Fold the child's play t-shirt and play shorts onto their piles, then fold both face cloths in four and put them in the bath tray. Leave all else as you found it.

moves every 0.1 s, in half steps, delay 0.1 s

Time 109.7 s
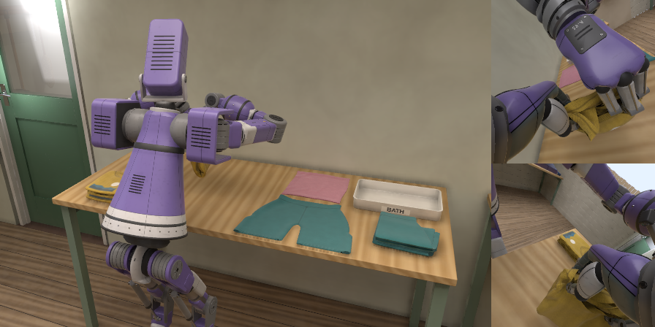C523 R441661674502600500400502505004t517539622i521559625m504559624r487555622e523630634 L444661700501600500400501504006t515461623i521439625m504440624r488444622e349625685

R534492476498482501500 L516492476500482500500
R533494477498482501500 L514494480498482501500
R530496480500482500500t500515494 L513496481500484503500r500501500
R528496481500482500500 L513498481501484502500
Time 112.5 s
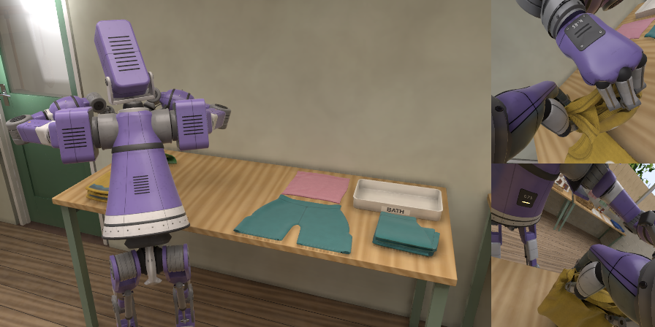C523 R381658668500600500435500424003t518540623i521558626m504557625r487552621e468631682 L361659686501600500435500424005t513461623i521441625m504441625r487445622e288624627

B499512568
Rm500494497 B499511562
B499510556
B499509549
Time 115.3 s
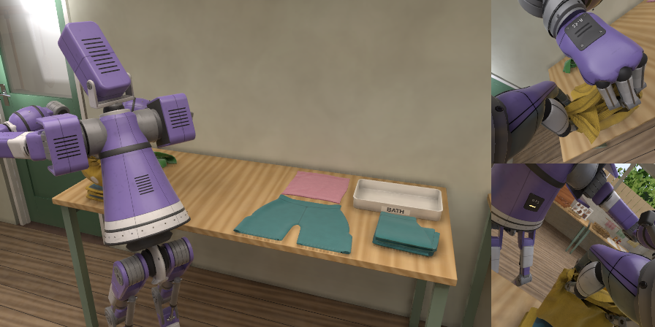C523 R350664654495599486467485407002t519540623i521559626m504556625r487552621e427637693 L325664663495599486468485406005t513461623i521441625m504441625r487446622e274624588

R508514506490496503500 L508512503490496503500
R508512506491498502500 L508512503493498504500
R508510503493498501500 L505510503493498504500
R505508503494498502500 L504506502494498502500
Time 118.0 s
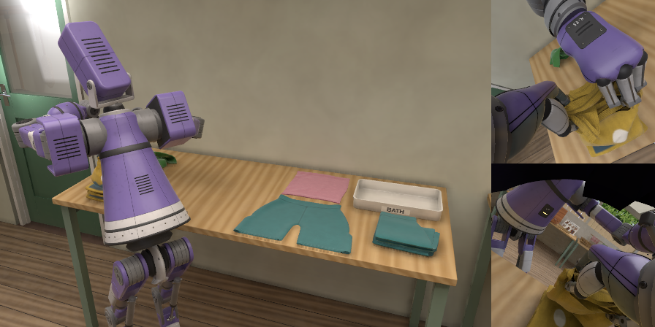C523 R363676679486591462468459414002t519540623i521559626m504557625r487552621e439644689 L337676688486591462469460414005t513461623i521441625m504441625r487446622e296625622

R511532525496502501500 L512530526497502503500
R511532525496502501500 L509530526497502503500
R510530521 L510530523497502503500
R507530518498500501500 L510530521497502503500
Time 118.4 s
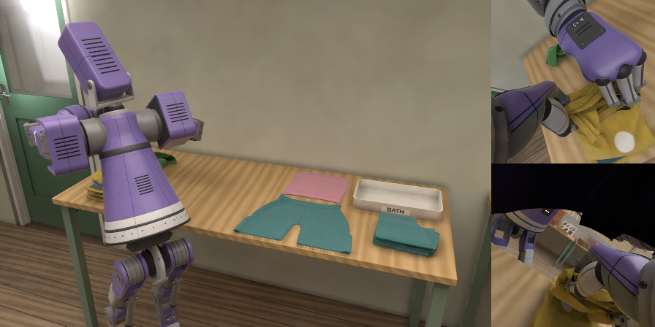C523 R365683684484590459467456416002t519540623i521559626m504557625r487552621e438647688 L339683694484590459468456416005t513461623i521441625m504441625r487446622e303627627

R506528516498500501500 L507528518
R506528516497502500500 L506530516497500500500
R505528512497502500500 L503528513
R505526509498500501500 L503526510498502501500
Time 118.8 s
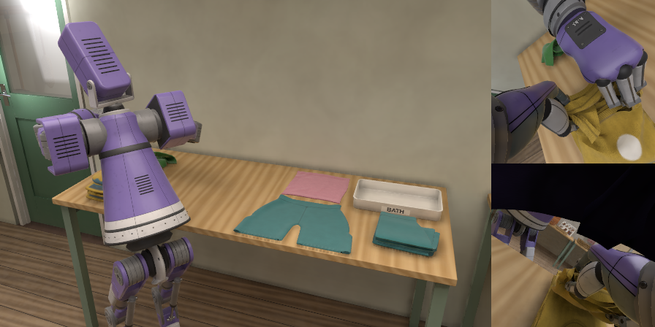C523 R366689688483589457467454418002t519541623i521559626m504557625r487552621e436649688 L341690698484589457468454417005t513461623i521441625m504441625r487446622e310630631

R504522507498500501500 L503522510
R502518506 L502518509
R503512503 L501510504
hold
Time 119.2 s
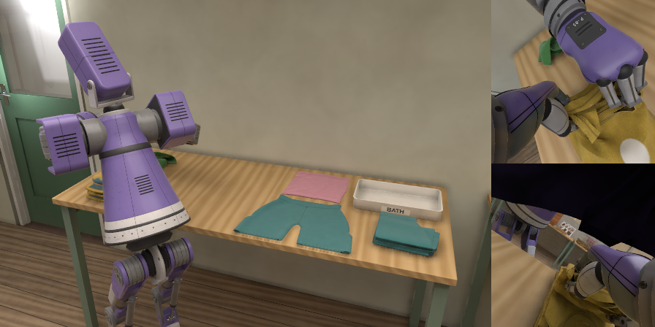C523 R367694689483588456467453418002t519541623i521559626m504557625r487552621e434651687 L342694700483588456467453418005t513462623i521441625m504441625r487446622e314632633

R500500500
hold
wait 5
R504506505 L501506504
R505512509 L502512509
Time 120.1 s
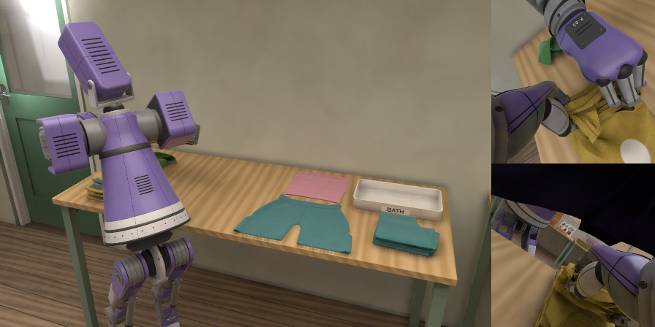C523 R367694689483588456467453418002t519541623i521559626m504557625r487552621e434651687 L341694699483588457467453418005t513462623i521441625m504441625r487446622e314632632

R505512509507500496500t498511496i500489496m500497498r500502500e501490504 L503510510506500498500t503487496i500509497m500504498r500498500
R503508510516500494500t497502499i500496498m500500499r500505500 L503506510515500493500t502498499i500503499m500500499r500495500
R502504509522500492500t496489501i500506499m500508500r500512500 L501504507523500490500t502510501i500493500m500492500r500488500
R502504506528500489500t496494501i500501499m500502500r500507500 L501506507528500489500t501506501i500498500m500498500r500494500
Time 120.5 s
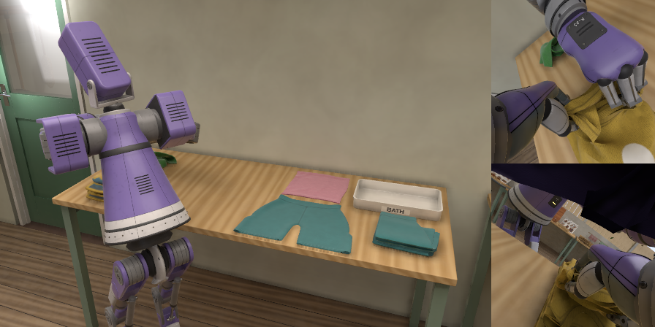C523 R368696692485591461466458416004t519539623i521559626m504557625r487554621e435649688 L342696702485591461466458415007t514462624i521441625m504441625r487444622e314633632

R504500507529500488500t497489501i500506500m500507501r500509500 L502504511529500488500t501510501i500493500m500493501r500492500e457512471
R503500510528500489500t499495500m500503500r500504500 L506502513529500488500i500497500m500498500r500497500
R506500516525500489500t500492500i499509500m500508500r500508500 L506500519525500489500t500511500i500492500m500493500r500492500
R510500521519500491500t500490500i500510500m500510500r500511500 L507502520519500491500t500513499i500492500m500491500r500491500
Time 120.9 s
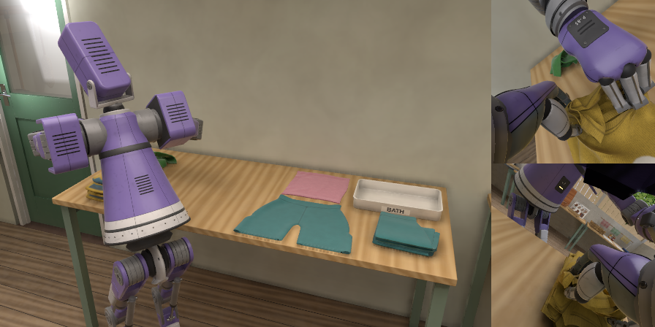C523 R369697694493598482464480409021t515529625i521564625m504564625r487564621e438646689 L343697705492598482464481409024t515473625i521434625m504434626r487434622e305637625

R512502526516500494500 L508502525515500493500t500512499m500492500
R512504529512500495500t500495500 L509502526513500494500t500503500
R512504529512500495500 L511502528512500495500
R512504529512500495500 L509504526510500497500t499496500
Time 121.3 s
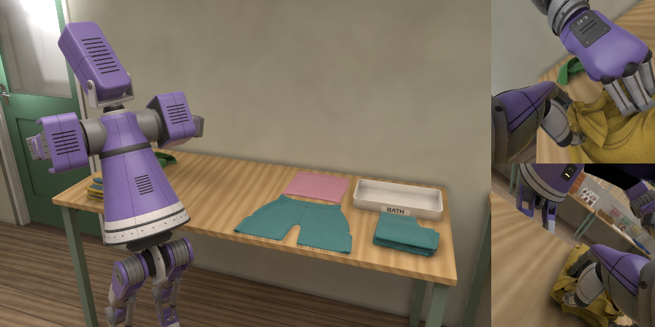C523 R372697700498600494463494407039t514520625i521574625m504574625r487574621e439644690 L345697711498600495463494407045t515486624i521426625m504426625r487426622e305640624

R512502529 L511502528t499496500
R511500528 L512498529504500499500t500496500
R508492522 L509492526
R506484516 L506484519
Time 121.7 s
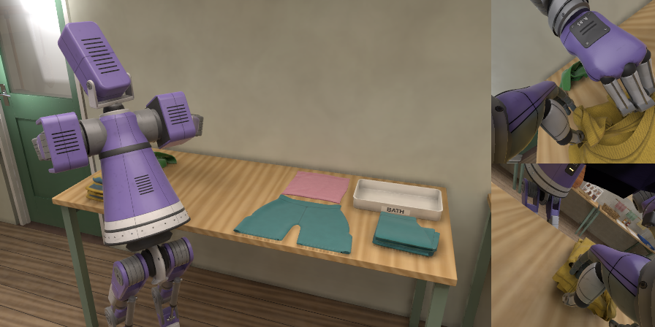C523 R374698707500600499463499407040t515520624i521574625m504574625r487575621e438642690 L347697717500600500463500407040t515481624i521426625m504425625r487425622e309640627

R505470512 L505470512500500500500t500501500
R504458507 L501460504t500501500
R502452499e508474506 L499450498
R498448494 L498446494
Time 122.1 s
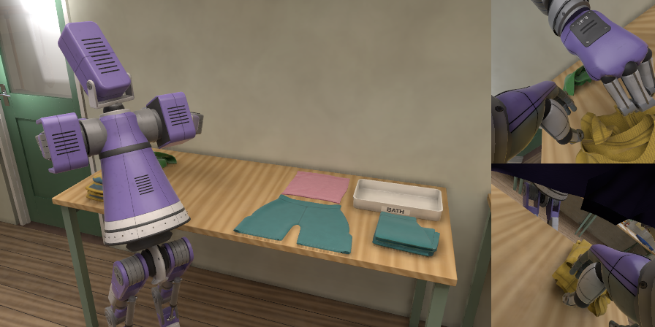C523 R376692709500600499463499407040t515520624i521574625m504574625r487575621e439640691 L348691720500600500463500407040t515481624i521426625m504425625r487425622e311637629

R498450491 L497448490
R499458490 L497458490
R499474493 L496474495
L499490498
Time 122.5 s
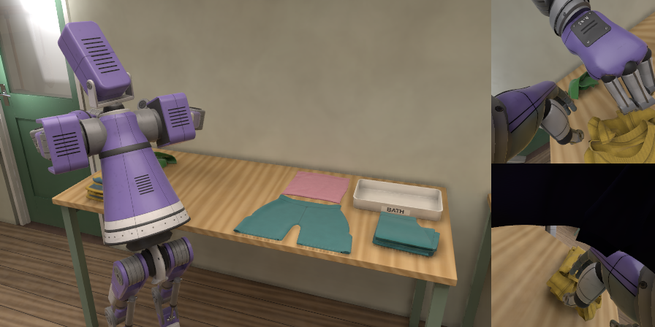C523 R375681708500600500463500407040t515520624i521574625m504574625r487575621e440635692 L348681718500600500463500407040t515481624i521426625m504425625r487425622e307633628

hold
hold
hold
R494500490t500498500i500501500m500502500r500502500 L498502489t500502500i500498500m500499500r500498500
R487500482i500502500 L495502478t500503500i500497500m500498500r500497500e477496486
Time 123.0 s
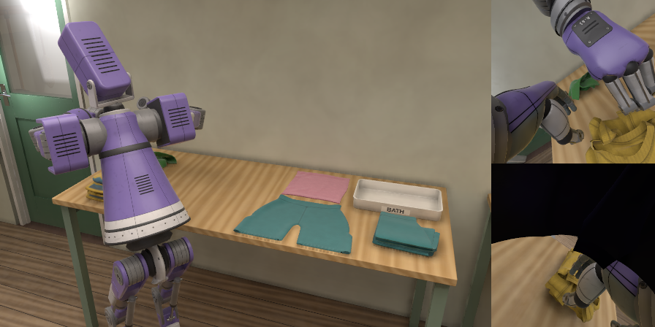C523 R375680707500600499463499407040t515520624i521574625m504574625r487575621e440635692 L348679718500600500463500407040t515481624i521426625m504425625r487425622e307632628

R481500474t500496500i500503500m500504500r500503500 L491502471t500503500i500496500m500497500r500496500
R480502470t500498500i500502500m500502500 L491500468i500498500r500498500
R481502469500502500500t501496500i500504500m500504500r500504500 L493502464500502500500t500504500i500496500m500496500r500496500
R481502466t501498500i500502500m500501500r500502500 L493504461t500502500i500498500m500498500r500498500
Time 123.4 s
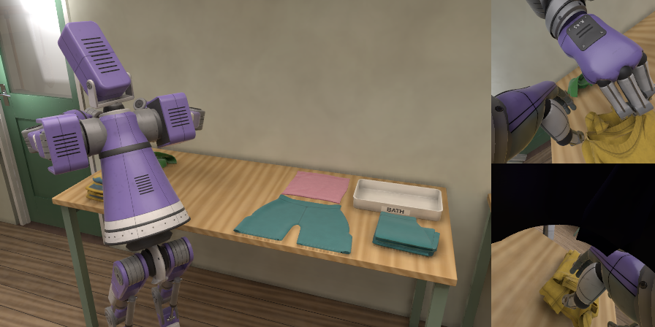C523 R371680702500600499463500407046t514517624i521577625m504578625r487578621e440636692 L346679712500600500463500407046t515484624i521422625m504423625r487422622e301632624

R480504464t500495500i500505500m500504500r500505500 L490506461t500505500i500496500m500496500r500496500
R478506466t500498500i500502500m500502500r500502500 L489506459t500502500i500498500m500498500r500498500
R480506464t500496500i500504500m500504500r501504500 L487506461t500504500i500496500m500496500r500496500
R483508465500502500500t500498500i500502500m500502500r501501500 L487508464497502500500i500498500m500498500r500498500
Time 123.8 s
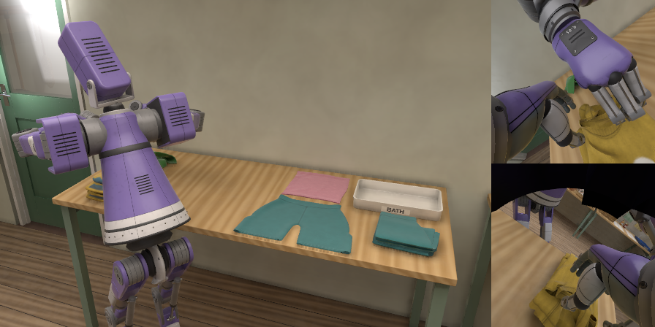C523 R367681694500600500462500407053t515513624i521581625m504581625r487582621e439638691 L344680703500600501462500407054t514488624i521419626m504419625r487418622e294633618

R484510469t500497500i500503500m500503500r500503500 L488512468i500498500m500497500r500498500
R485512471e497504500 L491516471
R488516476 L490520477500500500500
R492524478 L490524479
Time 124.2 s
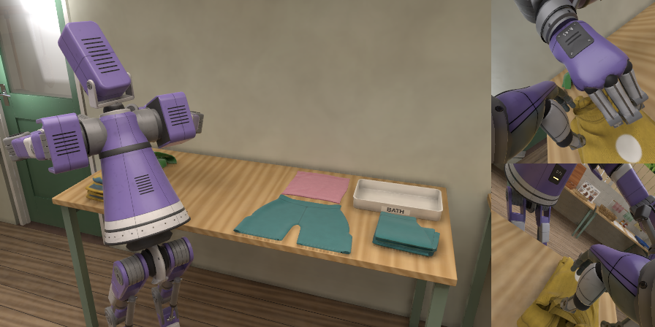C523 R363683687500600500461500408059t515510624i521584625m504584625r487585621e439639691 L342683696500600500462500408059t514490624i521416626m504416625r487416622e290635612

R492530478 L491530481
R490534482 L493532482
R493536485 L494532487
R494534490 L495534488e497510490
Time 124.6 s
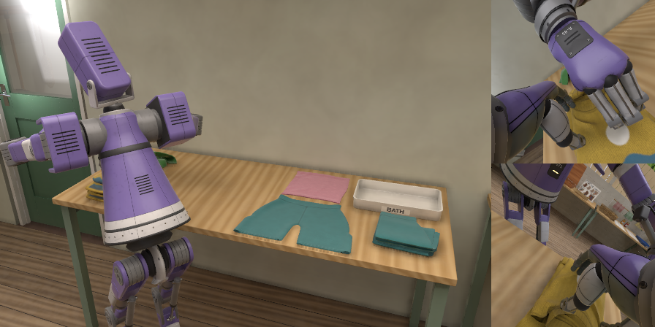C523 R361689683500600500461500408060t515510624i521584625m504584625r487585621e438642690 L340689692500600500462500408059t514490624i521416626m504415625r487416622e288639608

R496530493 L496530493
R499526493 L498526494
R499514496 L499514496
L499504498
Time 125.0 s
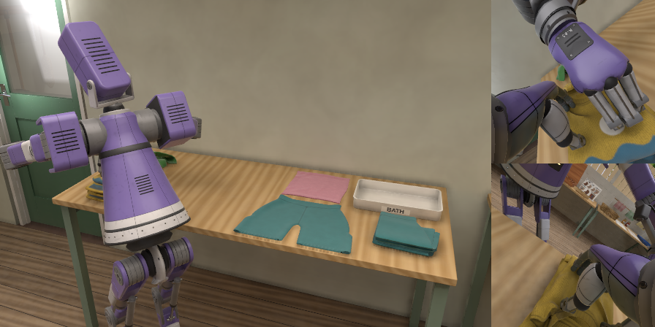C523 R360696681500600500461500408060t515510624i521584625m504584625r487585621e437646689 L339696690500600500462500408059t514490624i521416626m504415625r487416622e287641606

hold
Rm501500500
L500502500
R500506500 L501508502
R500512500 L501512502
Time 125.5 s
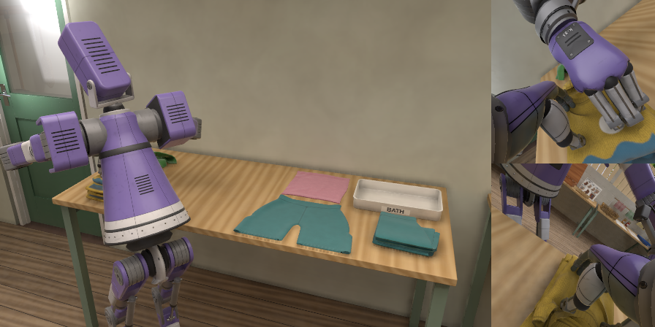C523 R360696680500600500461500408060t515509624i521584625m504584625r487585621e437646689 L339696690500600500462500408059t515490624i521416626m504415625r487416622e287641606

R500510500 L498510501
Lt501501500
L500502500
Li499499500
Lt500501500
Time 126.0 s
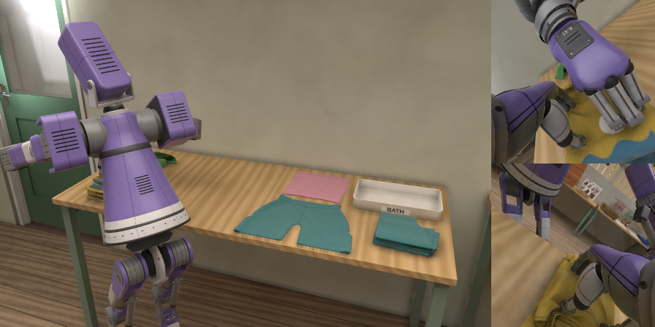C523 R360698680500600499461500408060t515509624i521584625m504584625r487585621e437646689 L339698690500600500462500408060t515490624i521416626m504415625r487416622e288642606

R501504502m500501500 L500502500m501500500
R503508500 L500506500
L500508500
R500506500r500499501
Lt500501500i500499500
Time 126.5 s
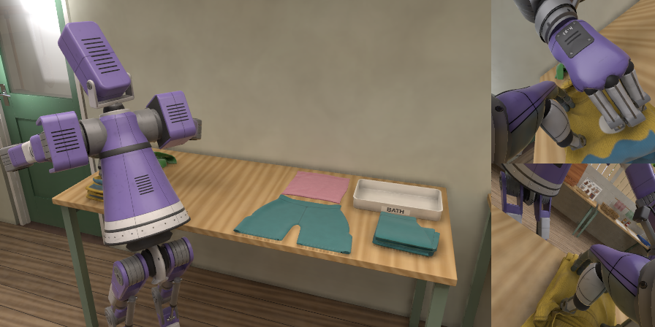C523 R360698680500600500461499408060t515509624i521584625m504584625r487585621e437647689 L339698690500600500462500408060t515490624i521416626m504416625r487416622e288643606

Rr501499501
Rm500501501
Ri499500500r501500500
hold
L500506500m499500500
Rr500500499 L500508500t499501500i501499499
L499510498
R500506497 L498508494
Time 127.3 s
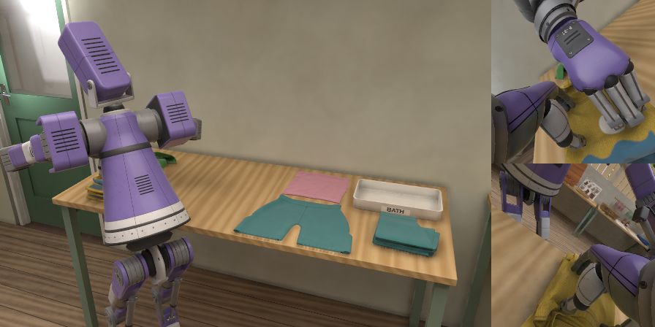C523 R360698680500600499461499408060t515509624i520584625m504584625r488585622e437647689 L339699690500600500462500408060t515491624i521416625m504416625r487416622e288643606

R499506493r499500500 L496508493t500501500
R498506491i501500500 L495508491i500499501
R495506491 L495508488i500500501
R494506490 L494508487i500501501m501502501
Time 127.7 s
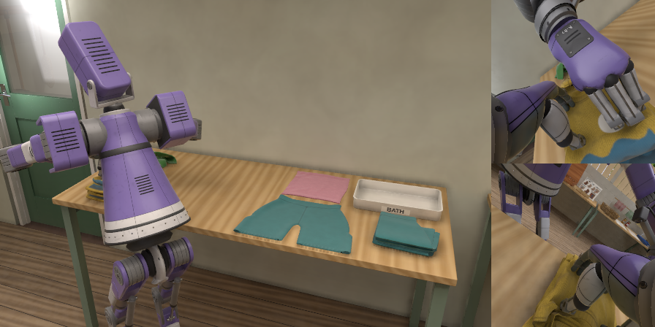C523 R360698679500600500461500408060t515508624i521584625m504583625r487584621e437647688 L339699689500600501461500408061t515490624i521413625m504414625r487416622e287643605

R495506488t500502500m500503501 L494508487t500503500
R497504490m500504501 L494508490i500503500
Rt500503500r500501501 L496508493i500504500
Rm500504501 Li500505500m500504500
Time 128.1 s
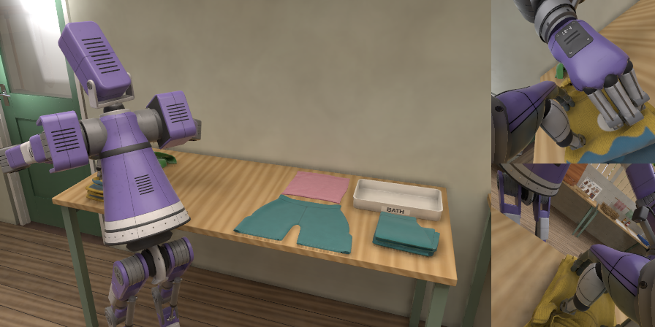C523 R359698678500600500461500408061t515508624i521583625m504583625r487584621e437647688 L338699687500600501461501408061t515490624i521413625m504413626r487416622e286643603

R499504496t500503500i500501500r500502500 Lt500504500
Rt500504500m500504500 Lm500504499
Ri500502500 Lt501504500m500504499
hold
Rr501501500 Lm500503500
Rt501502500i499501500 Li499503500
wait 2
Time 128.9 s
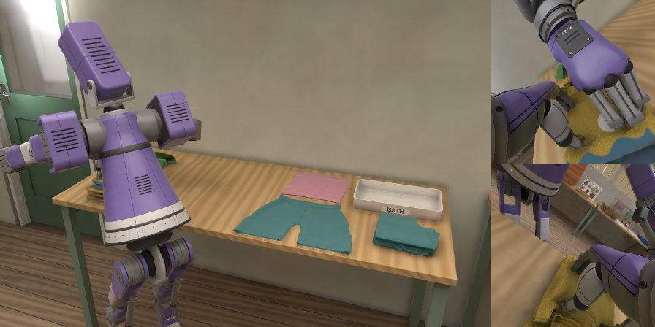C523 R359698678500600500461500408060t515510624i521584625m504585625r488585621e437647688 L338699687500600501461501408060t515491624i521416625m504416625r487416622e286643603

Ri500501500
Rr500501501 Li500502500m500501500
hold
Rt500501500m500502501
Rr499500500
Ri501501500 Lm500501501
Rm500502500 Lt500502501
hold
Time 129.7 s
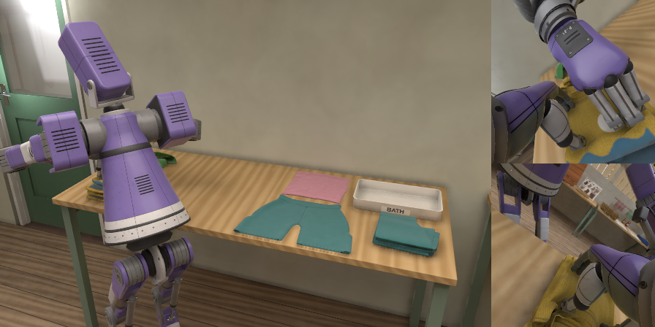C523 R359698678500600500461500408060t515510624i521584625m504585626r487585622e437647688 L338699687500600501461501408060t515491624i521416625m504416625r487416622e286643603

Rm500502500
Li501502500
Rt501501500 Lt500500499i500503500m500502499r500503500
R499504498r500501499 L497506497t501491499i500507500m500504499r500506500
Ri500501500m500501501 L499504498t501483498i500511499m500506499
R500504503 L500504503t501485498i500511499m500507499r500506500
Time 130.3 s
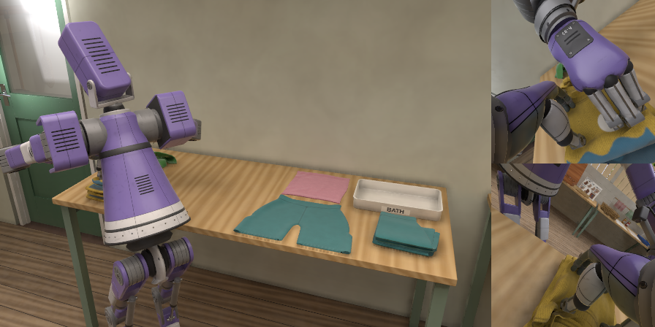C523 R359698678500600500461500408060t515509624i521584625m504585625r487585622e436647688 L338699687500600500461500408057t515489625i521417625m504417625r487418622e286643603

R501504507 L501504507t500492499m500507500r500507500
R502504509 L502504509t500499500i500505500m500506500r500508500
R505504512 L503504510t500502500m500505500r500507499
R505504515t500499500m499500500r500499501 L503504513m500504500r500505499
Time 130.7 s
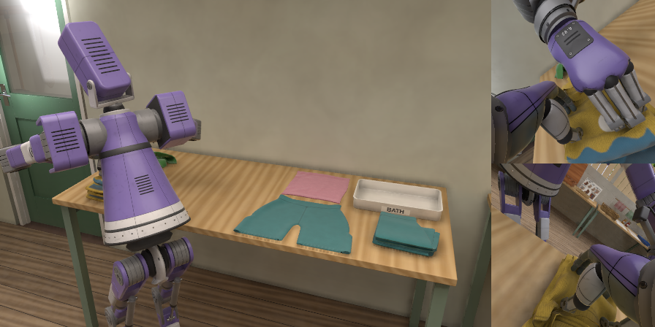C523 R359698678500600499461499408060t515511624i521585625m504586626r487586621e436647688 L338699688500600500462500408036t516477623i521427625m504424625r487427622e287643604

R506504516i500499500 L503504516t500501500r500504500
R507504518t500497500m500498499 L503504516
R509504519m500497499 L504504517m500500501
R508504522t499496500 L506504519r500501500
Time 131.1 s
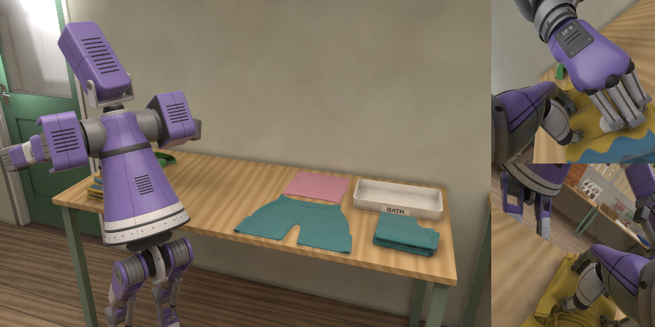C523 R361698681500600499462499408059t516512624i521585625m503587626r487586622e437647688 L339699691500600500461500408035t516480624i521431624m504429624r487433622e289643607

R508502522m500497500r500499500 L507504520t499499500i500498501
R507502520t499496500 L507504520m500499501r500501500
R507504520m501497500e501490504 L507504518i500498501
R507504523r500499500 L507504518m500499501r500501500
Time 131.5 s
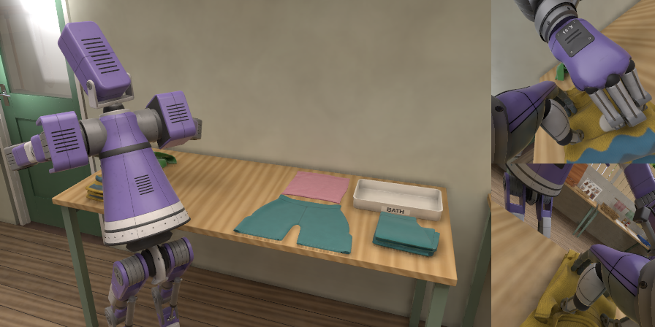C523 R362698685500600499461499408060t515510624i521585625m503585625r487585622e437646689 L340699694500600500462500408035t515481624i521432625m504431625r487434622e291643610

R508504522 L507504518i500498501r500501500
R507504518 L507504518
R507504518i499499500 L506504516m500499500r500501500
R506506516r500499499 L505506515
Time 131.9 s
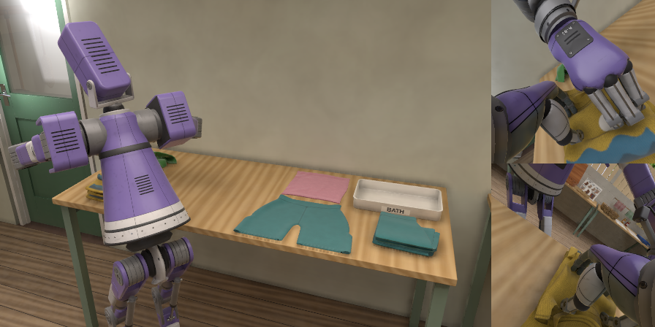C523 R363698688500600499461499408060t515509624i521585625m504585625r487585622e437645689 L342699698500600500462500408034t515481624i521433625m504431625r487435622e293643612

R505504515t501497500 L505506515
R503504513i500499500 L503504513m500499501
R505504512 L503504510
hold
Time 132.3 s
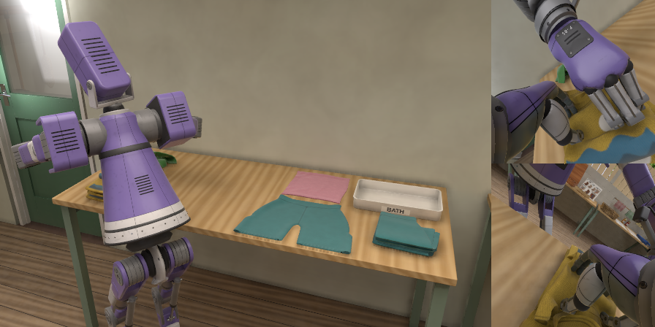C523 R364699691500600499462499408060t515509624i520584625m504584625r487585621e437645689 L343699700500600500462500408033t515481624i521434625m504432624r487435622e295643614

Rt500498501
Rr500499501 Lt500498500i500497500
hold
Lr500501500
Rt500505499i500496500m500498500r500494500
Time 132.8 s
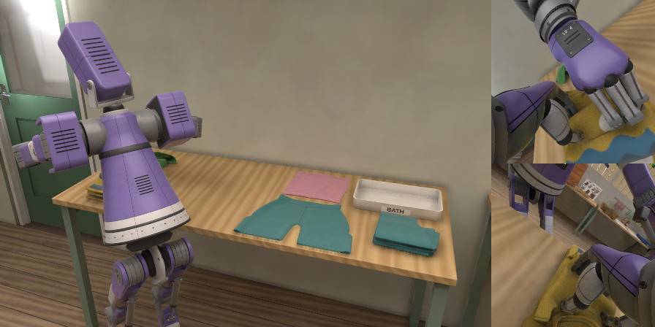C523 R364698691500600499461499408060t515509625i521584625m504584625r488584622e437645689 L343699700500600500462500408033t515481624i521433624m504432625r487435622e295643615

Rt501513499i500492500m500496500
Rt501520497i500488499m500494499
Rt501515498m500493499r500494500
Rt500508499i500493499m500492500r500492500
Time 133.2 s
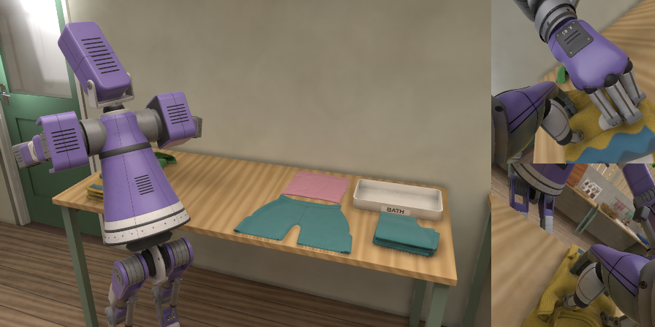C523 R365699691500600499461499408041t515522624i521575625m504581625r488580622e438645689 L343699700500600500462500408033t515481624i521433624m504433625r487436622e295643615

R500504503t500501500m500493500r500491500
Rt500498500i500498500r500492500
Rt500498500m500496500r500494500
Rt500498501r500495499
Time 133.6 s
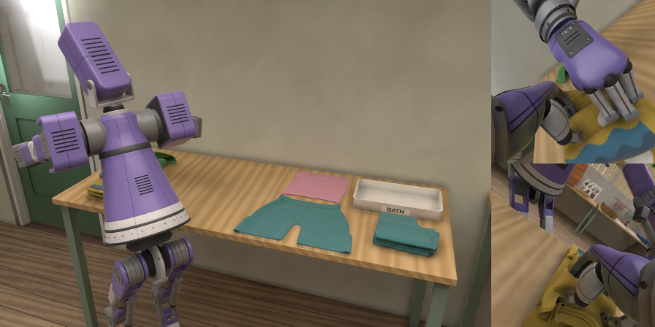C523 R365699691500600499461499408033t515524623i520571624m504574624r488572622e437645689 L343699700500600500462500408033t515481624i521433624m504433625r487436622e295643615

Rt500498501i500500501
hold
Rm500498500r500496500
hold
hold
Ri501500500
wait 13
R499504498 L500506500
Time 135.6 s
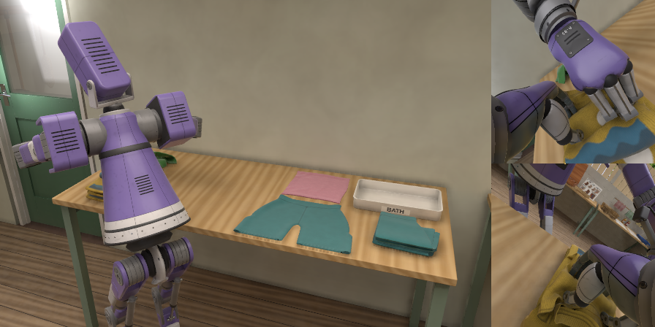C523 R364699691500600499462499408033t516523624i521570625m504572625r488568622e437645689 L343699700500600500462500408033t515481624i521433624m504433625r487436622e295643615

R498504494 L497506497
R496504493 L495506494
R495504491m500499501r500498500 L494506490i500498501
R494504487 L492506488e489496491
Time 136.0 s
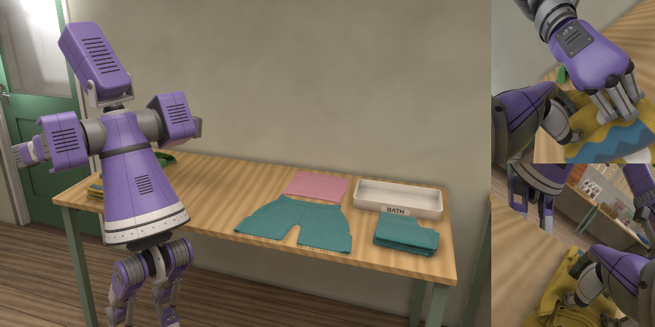C523 R364699690500600500461500408034t515521624i521570625m504571624r488567622e437645689 L342699700500600500461500408033t515479624i521432625m504431625r487436622e295643614

R491506484 L493508485
R491506484t500502500 L491508484
R490504482 L490506482
R491504481 L489506481
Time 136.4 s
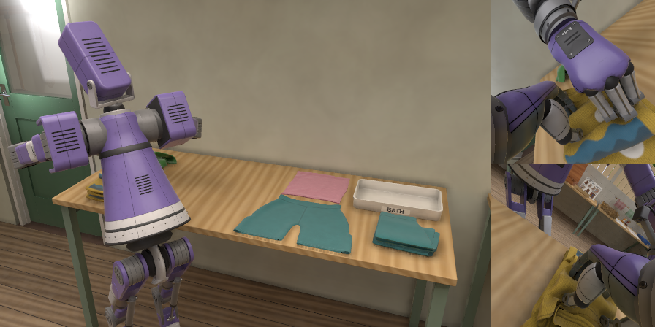C523 R363699687500600500461500408035t515519625i521569625m504569625r488565622e437645689 L341699697500600501461501408034t515478624i521429626m504430625r487436622e293643612

R490504479 L489506478
R491504481 L489506478
R492504478 L489506478
R490504479i499500500 L487504479
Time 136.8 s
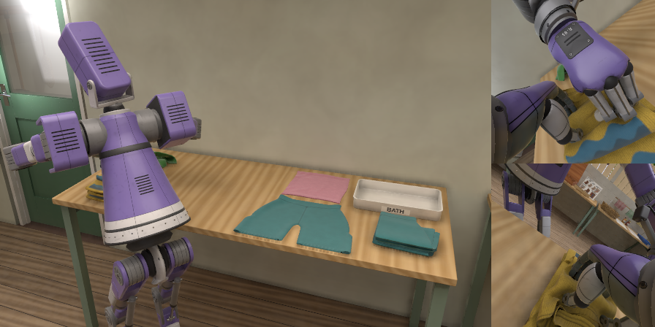C523 R361699684500600500461500408035t515519625i521569625m504569625r488565622e437646689 L340699693500600501461501408034t515478624i521429626m504430625r487436622e290643608

R491504481 L489504481
R491504481 L490506482
R491504481 L490506482
R490504482 L490506482
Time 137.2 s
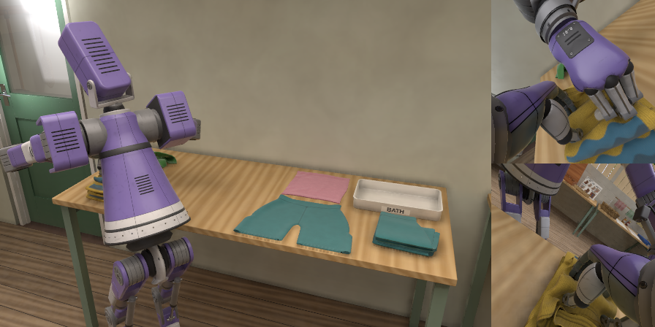C523 R359699680500600500461500408035t515518625i520569625m504569625r488565622e436647689 L338699689500600500461500408034t515478624i521429626m504430625r487436622e287643605

R490502482 L490506482
R491502484 L491506484
R494504487 L494504487
R495504488i501500500 L492504488
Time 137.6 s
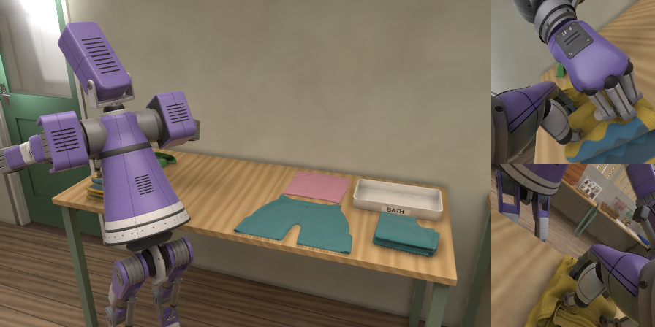C523 R358699677500600500461500408035t515519625i520569625m504569625r488565622e435647688 L336699686500600501461500408034t515478624i521429626m504430625r487436622e286643602

R497504490 L494504490
L496504493
hold
hold
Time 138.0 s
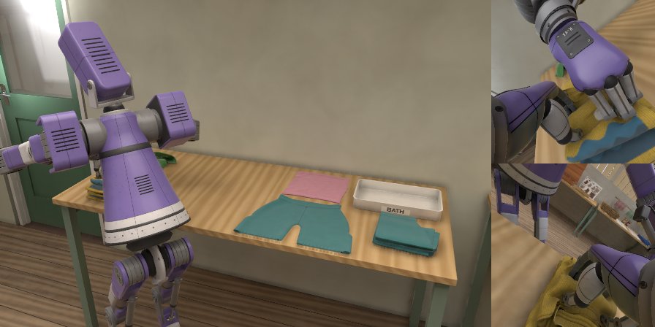C523 R357699676500600500461500408035t515519625i521568625m504569625r488565622e435648688 L336699685500600500461500408034t515478624i521429626m504430625r487436622e285643601

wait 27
R499504493 L498506494
R497504490 L495506488
R495504485r500499500 L493506485
R493502482 L491506484
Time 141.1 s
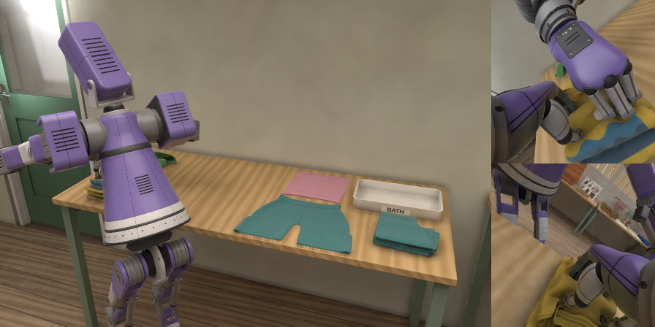C523 R357699675500600500461500408035t515519625i521568625m504569625r488565622e435648688 L335699684500600500462500408034t515478624i521429626m504430625r487436622e284643600

R491502481 L491506484
R491504481m500501500 L490506482
R491504481r500501500 L489506481
R491504481 L490506479
